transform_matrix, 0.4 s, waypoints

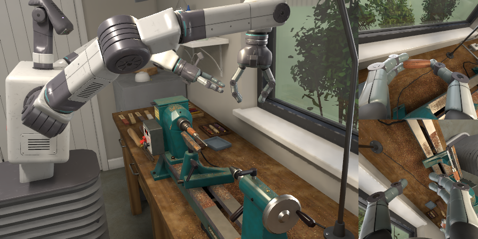R 634 -402 393, -9 5 -99, -86 50 10, 44, tips 0 -31 146, 12 30 147, -12 30 147. L 663 -125 356, 76 -40 -51, -42 -90 9, 44, tips 0 30 145, 12 -28 146, -12 -34 147. Camera 166 -1223 660, 28 90 -33, 95 -32 -8
right matrix: -0.500 -0.861 -0.089 0.634 -0.866 0.497 0.054 -0.402 -0.003 0.104 -0.995 0.393; gripper: 0.044; thumb: 0.000 -0.031 0.146; index: 0.012 0.030 0.147; middle: -0.012 0.030 0.147
left matrix: 0.500 -0.422 0.757 0.663 -0.150 -0.902 -0.404 -0.125 0.853 0.088 -0.514 0.356; gripper: 0.044; thumb: 0.000 0.030 0.145; index: 0.012 -0.028 0.146; middle: -0.012 -0.034 0.147

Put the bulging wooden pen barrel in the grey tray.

right matrix: -0.500 -0.861 -0.089 0.634 -0.866 0.497 0.054 -0.402 -0.002 0.104 -0.995 0.393; gripper: 0.045; thumb: 0.000 -0.032 0.146
left matrix: 0.755 -0.227 0.615 0.710 -0.097 -0.966 -0.238 0.013 0.649 0.121 -0.752 0.365; gripper: 0.029; thumb: 0.000 0.021 0.143; index: 0.012 -0.027 0.146; middle: -0.012 -0.022 0.145
